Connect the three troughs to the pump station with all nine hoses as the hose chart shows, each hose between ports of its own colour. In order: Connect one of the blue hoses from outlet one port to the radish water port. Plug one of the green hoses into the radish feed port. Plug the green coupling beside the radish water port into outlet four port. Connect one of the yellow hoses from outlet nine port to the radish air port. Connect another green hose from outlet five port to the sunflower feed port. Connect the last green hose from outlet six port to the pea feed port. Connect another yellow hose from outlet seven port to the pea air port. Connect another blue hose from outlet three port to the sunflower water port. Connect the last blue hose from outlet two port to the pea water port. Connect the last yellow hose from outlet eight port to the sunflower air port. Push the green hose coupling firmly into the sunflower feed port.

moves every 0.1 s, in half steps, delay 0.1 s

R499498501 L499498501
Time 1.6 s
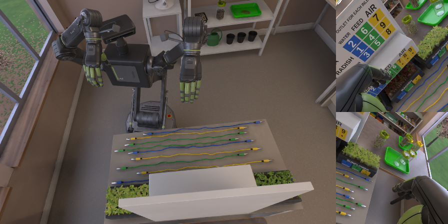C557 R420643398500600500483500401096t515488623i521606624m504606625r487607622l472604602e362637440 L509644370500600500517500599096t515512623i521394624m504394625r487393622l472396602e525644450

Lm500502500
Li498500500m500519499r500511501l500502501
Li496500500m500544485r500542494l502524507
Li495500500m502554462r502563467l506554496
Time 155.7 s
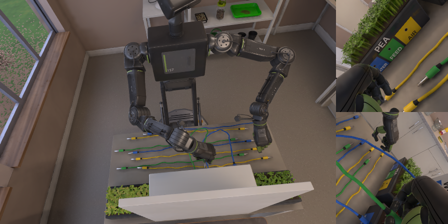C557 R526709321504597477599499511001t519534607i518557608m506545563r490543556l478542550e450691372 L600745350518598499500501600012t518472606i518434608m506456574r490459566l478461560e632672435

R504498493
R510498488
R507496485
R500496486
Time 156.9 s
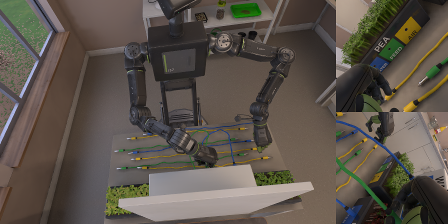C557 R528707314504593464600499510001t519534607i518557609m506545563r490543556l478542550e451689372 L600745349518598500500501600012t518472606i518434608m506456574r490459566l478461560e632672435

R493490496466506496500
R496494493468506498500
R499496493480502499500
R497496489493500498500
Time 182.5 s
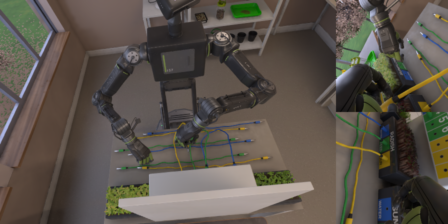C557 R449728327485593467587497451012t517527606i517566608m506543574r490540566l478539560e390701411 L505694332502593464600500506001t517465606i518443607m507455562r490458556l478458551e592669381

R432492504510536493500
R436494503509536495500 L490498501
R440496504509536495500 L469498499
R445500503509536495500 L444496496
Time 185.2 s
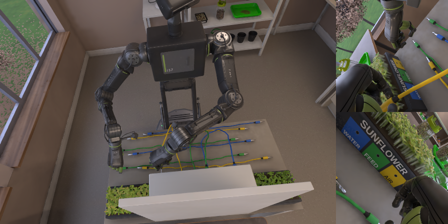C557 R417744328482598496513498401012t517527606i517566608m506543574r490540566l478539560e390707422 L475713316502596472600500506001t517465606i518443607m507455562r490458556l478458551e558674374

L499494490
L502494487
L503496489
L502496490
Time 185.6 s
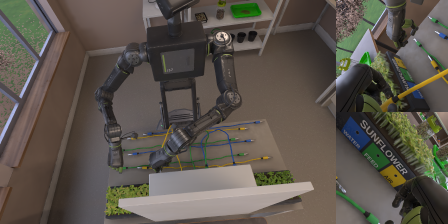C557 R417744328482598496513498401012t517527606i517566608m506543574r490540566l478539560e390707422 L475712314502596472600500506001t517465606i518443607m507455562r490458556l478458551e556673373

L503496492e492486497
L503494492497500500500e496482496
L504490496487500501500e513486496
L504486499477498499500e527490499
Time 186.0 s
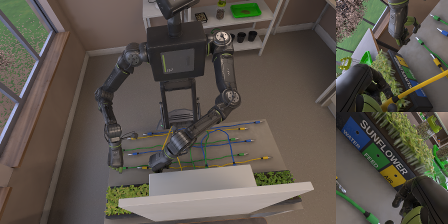C557 R417744328482598496513498401012t517527606i517566608m506543574r490540566l478539560e390707422 L475712311502596471600499506001t517465606i518443607m507455562r490458556l478458551e555671373

L506482500472498499500e530492499
L506482497469500499500
L504486493469500499500
L502492493472500499500
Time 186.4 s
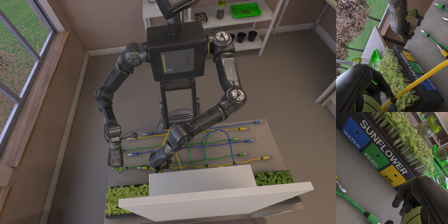C557 R417744328482598496513498401012t517527606i517566608m506543574r490540566l478539560e390707422 L475709310503589454600500506002t517466606i519443608m507455562r490458556l478458551e561669373

L503494492483500500500
L505494487
L506494486497500500500
L505494487
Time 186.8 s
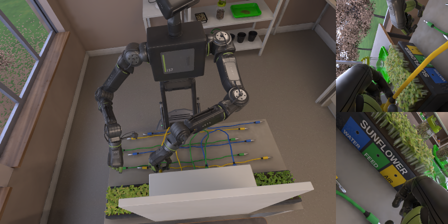C557 R417744328482598496513498401012t517527606i517566608m506543574r490540566l478539560e390707422 L475708308503582443600500506002t517466606i519443608m507455562r490458556l478458551e563670373

hold
hold
R501498501 L504496493
hold
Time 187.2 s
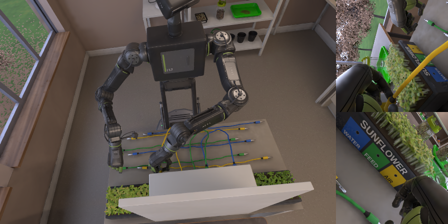C557 R417744328482598496513498401012t517527606i517566608m506543574r490540566l478539560e390707422 L475708307503582442600500505002t518466606i519443608m507455562r490458556l478458551e562670373

hold
L506496500t500488494i503513491
L504496507t500496498i501505497
L504498518492498500500t500501500i500499500
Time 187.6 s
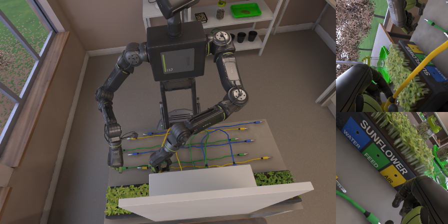C557 R417744328482598496513498401012t517527606i517566608m506543574r490540566l478539560e390707422 L475708307503581442600500505002t518466606i518443608m507455562r490458556l478458551e562670373

L502500531483500500500t501504500i500497500
L499498528486500500500t501506500i500496499
Li499494500m500501505r500500503l500501501
L501498504500500500500t499501500m500502507r500501504l501502505
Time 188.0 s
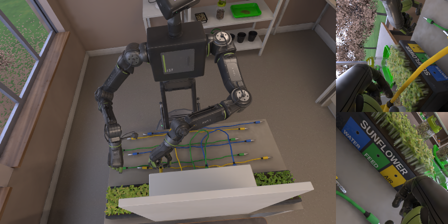C557 R417744328482598496513498401012t517527606i517566608m506543574r490540566l478539560e390707422 L475708311503576435600501506009t518471606i518438607m507455563r490458556l478458551e566672374

Lm500502507r500502507l500501504
Lm500500506r500500504l500501502
Lt500495500i501505500m500499505r500501505l500501505
hold
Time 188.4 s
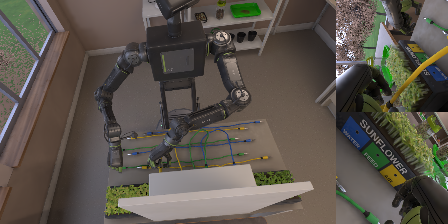C557 R417744328482598496513498401012t517527606i517566608m506543574r490540566l478539560e390707422 L475708311503576435600500506010t517471606i517435608m507457572r490459563l478460556e566672374

Li500505500
L501498501i500505500r500500501
Lt500499500i501505500
Lt500498500i501505500
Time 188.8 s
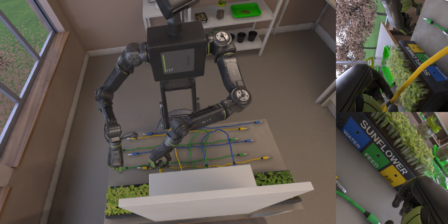C557 R417744328482598496513498401012t517527606i517566608m506543574r490540566l478539560e390707423 L475708311503576435600501506002t518466606i518442608m507456574r490460566l478461560e566672374

Lt500497500i501505500
Lt500497500i499500500
Lt501496498i501505497l501500499
Lt502486492i503514491m500500497r500500497l501500498
Lt503479486i505521484l501500497
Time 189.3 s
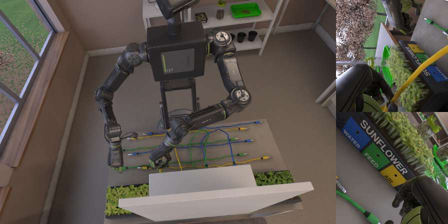C557 R417744328482598496513498401012t517527606i517566608m506543574r490540566l478539560e390707423 L475708311503576435600500506000t518464606i519445608m507456574r490460566l479461560e566672374

Lt503477484i505523482m500500497r500500497
Lt503479486i505521484m500500497r500500497l501500497
Lt503478485i505522483m500500497r500500497
L503496503t502481488i504519486m500500497r500500497l500500498
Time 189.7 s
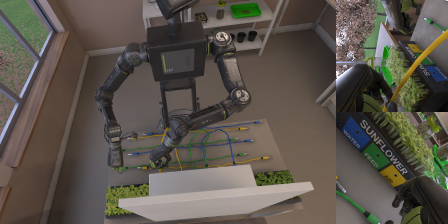C557 R417744328482598496513498401012t517527606i517566608m506543574r490540566l478539560e390707423 L475708310503576435600500506000t518463605i519446608m507456570r490460562l479461556e566672374

L503496497t502485491i504516489m500500497r500500497l500500498
L504496493t501489495i502513493m500500497l500500498
L507496485t501488494i503513492m500500497r500499497l500499498
L509496478t501486492i503515490m500500497l500499498
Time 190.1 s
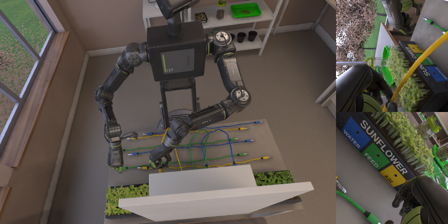C557 R417744328482598496513498401012t517527606i517566608m506543574r490540566l478539560e390707423 L475708310503576436600501505000t518463605i519446608m507456566r490460559l479461553e566672374

L511496473t502483490i504517488
L512496469t502481489i504519487m500499498r499499499l500499499
L512496469t503479487i505521485
L511494473t503477485i505522483r500498499l500499499
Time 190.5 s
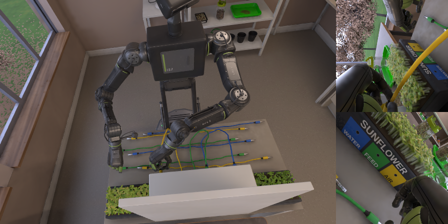C557 R417743328482598496513498401012t517527606i517566608m506543574r490540566l478539560e390707422 L475708308503577436600501505000t518463605i519446607m507455563r490459557l479460551e564671373

hold
Lt503477486i505522484l500499500
hold
hold
L506494492t502480489i504519487m500500501r499500501l500500501
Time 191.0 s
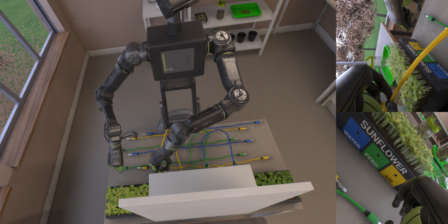C557 R417743328482598496513498401012t517527606i517566608m506543574r490540566l478539560e390707422 L475708307503577436600501505000t519463604i519447607m507455562r490457556l478458551e564671373

L501494504t500491496i501508494m500501505r500501504
L501488513t499504501i499493499m500503508r500502508l501501504
L501478518t499509503i498488500m500501505r500501505l501502505
L501460530t499511504i498488501m500502504
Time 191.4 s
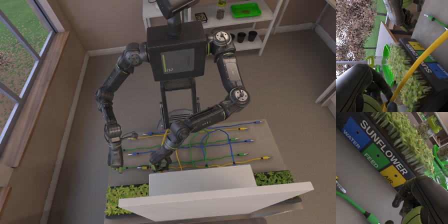C557 R417744327482598496513498401012t517527606i517566608m506543574r490540566l478539560e390707422 L475708308503576435600500506000t518463605i519444607m507457567r490459560l478459553e565671373

L506450538t500507501i499493501m499499505r500500502e513474496
L529448542506494500500t500502499i500498500l500500502e530470499
L555454544510488502500i500501500r500500502
L577460546513484502500r500500502l500500502
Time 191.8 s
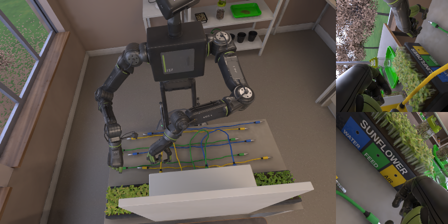C557 R417744328482598496513498401012t517527606i517566608m506543574r490540566l478539560e390707423 L477699315504577436600501507013t517473607i517433607m506457573r490459564l478460557e569667373

L589466548516482502500
L596470546517480503500r500501501
L599478544515478505500l501501501
L601488539515474505500
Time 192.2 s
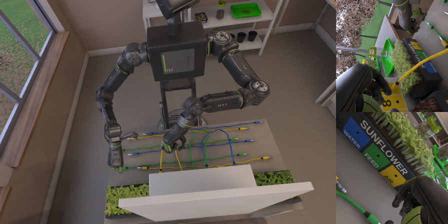C557 R417744328482598496513498401012t517527606i517566608m506543574r490540566l478539560e390707422 L495691325510583445598501520013t517473606i517434608m506456574r490459566l478460559e585664377

L604496534515472505500e574494540
L607504528514472506500e577496549
L607510525513470507500
L606514521513468507500
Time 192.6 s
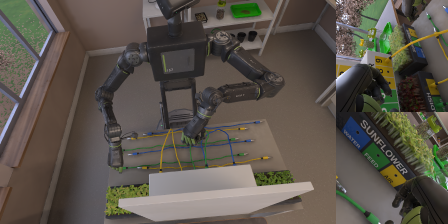C557 R417744328482598496513498401012t517527606i517566608m506543574r490540566l478539560e390707423 L518691332516589457592503539012t517473606i517434608m506456574r490460566l479461560e602663387

L606520518513468507500
L606522515511468509500
L604526514511468509500
L603528513510466507500
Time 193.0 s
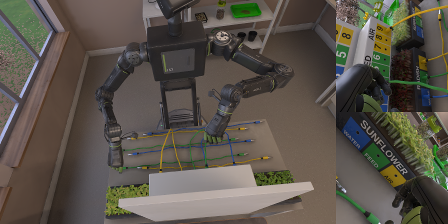C557 R417744328482598496513498401012t517527606i517566608m506543574r490540566l478539560e390707423 L541695336519593469580504560012t517473606i517434608m506456574r490460566l479461560e617665401

L602532511510464507500
L595536510510464507500
L586538509508466506500
L578542509507464507500
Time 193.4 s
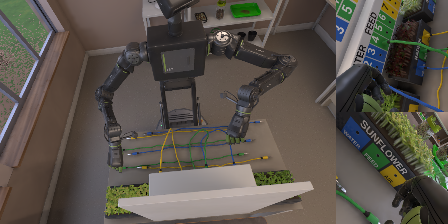C557 R417743328482598496513498401012t517527606i517566608m506543574r490540566l478539560e390707423 L562702339520596481561503579012t517473606i517434608m506456574r490460566l479461560e626666415

L568544510506464506500
L555550508504464504500e509500524
L542556507504464504500
L527562505503464503500
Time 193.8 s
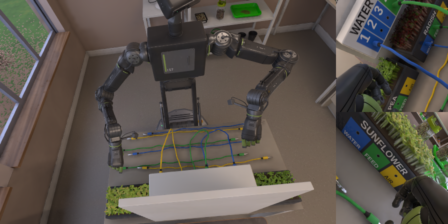C557 R417744328482598496513498401012t517527606i517566608m506543574r490540566l478539560e390707422 L577713341519598491538501593013t517473606i517434608m506456574r490460566l479461560e630666424

L514568506500462500500
L504572504500464500500
L498574504500466500500
L497572503500472500500
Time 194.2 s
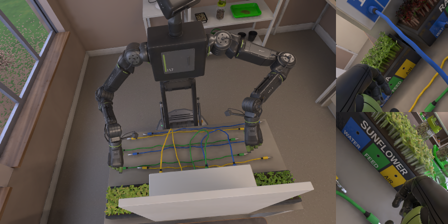C557 R417743328482598496513498401012t517527606i517566608m506543574r490540566l478539560e390707422 L581728342518598498511500599013t517473606i517434608m506456574r490460566l479461560e628672423

L497566503499478499500
L499554501499486499500
L500538503500494500500
L500518503
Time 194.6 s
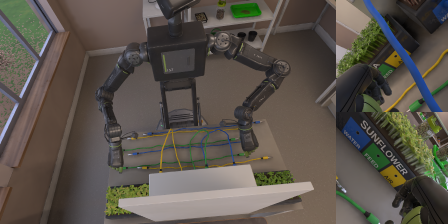C557 R417744328482598496513498401012t517527606i517566608m506543574r490540566l478539560e390707422 L581743343519598501494500600012t517473606i517434608m506456574r490460566l479461560e625680420

hold
hold
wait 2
L499498501
L497498500
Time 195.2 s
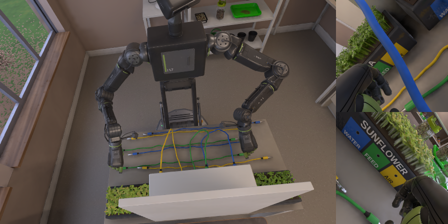C557 R417744328482598496513498401012t517527606i517566608m506543574r490540566l478539560e390707422 L581745343518598501493500600012t517473606i517434608m506456574r490460566l479461560e624681420

hold
hold
hold
L520480509
L541462517
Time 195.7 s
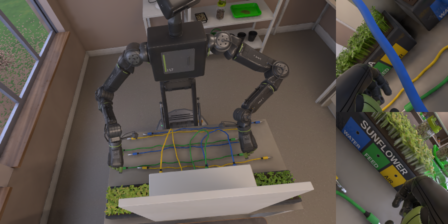C557 R417744328482598496513498401012t517527606i517566608m506543574r490540566l478539560e390707422 L580745343518598501493500600012t517473606i517434608m506456574r490460566l479461560e624681420

L559448524
L564442527
L557448523
L542460515
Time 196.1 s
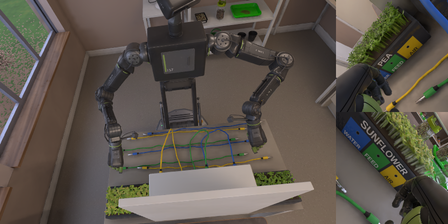C557 R417743328482598496513498401012t517527606i517566608m506543574r490540566l478539560e390707422 L592735347519598501493500600012t517473606i517434608m506456574r490460566l479461560e630673429

L522478509
hold
hold
hold
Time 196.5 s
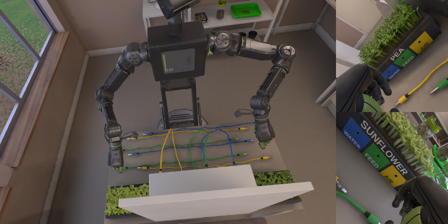C557 R417743328482598496513498401012t517527606i517566608m506543574r490540566l478539560e390707422 L598730349518598501493500600012t517473606i517434608m506456574r490460566l479461560e632668434

L500498503
hold
hold
L500500503
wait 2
